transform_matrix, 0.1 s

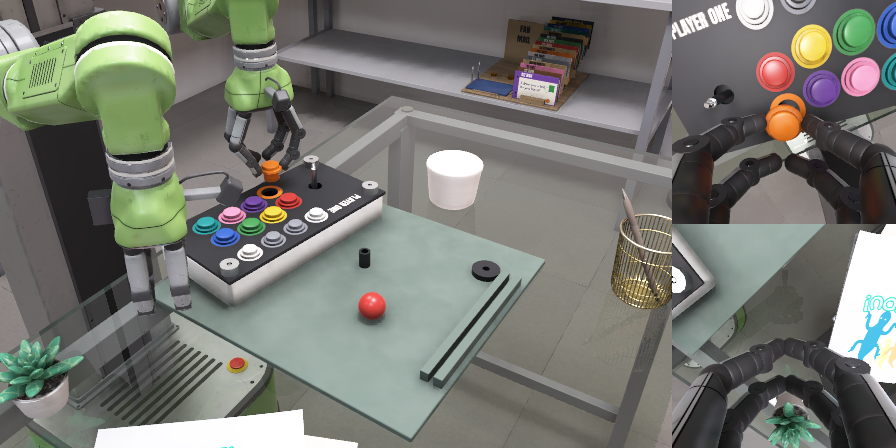R 461 -261 113, -3 -2 -100, 73 -68 -1, 0, tips 18 -5 147, 18 6 147, -18 6 146, -18 -4 146. L 341 60 100, 1 0 -100, -50 -87 0, 27, tips 18 21 146, 18 -22 146, -18 -9 142, -18 9 142. Base. Camera 912 -600 551, -47 69 -55, 84 55 -2
right matrix: 0.682 0.730 -0.027 0.461 0.730 -0.683 -0.019 -0.261 -0.032 -0.007 -0.999 0.113; gripper: 0.000; thumb: 0.018 -0.005 0.147; index: 0.018 0.006 0.147; middle: -0.018 0.006 0.146; ring: -0.018 -0.004 0.146
left matrix: 0.867 -0.498 0.008 0.341 -0.498 -0.867 -0.003 0.060 0.008 -0.001 -1.000 0.100; gripper: 0.027; thumb: 0.018 0.021 0.146; index: 0.018 -0.022 0.146; middle: -0.018 -0.009 0.142; ring: -0.018 0.009 0.142
base: 0.000 0.000 0.000

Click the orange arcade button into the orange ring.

right matrix: 0.682 0.731 -0.027 0.461 0.730 -0.683 -0.020 -0.261 -0.033 -0.006 -0.999 0.113; thumb: 0.018 0.006 0.142; index: 0.018 -0.008 0.140; middle: -0.018 -0.006 0.140; ring: -0.018 0.009 0.140
left matrix: 0.864 -0.504 0.002 0.337 -0.504 -0.863 0.003 0.060 0.000 -0.004 -1.000 0.088; gripper: 0.012; thumb: 0.018 0.012 0.143; index: 0.018 -0.010 0.142; middle: -0.018 -0.008 0.142; ring: -0.018 0.008 0.142
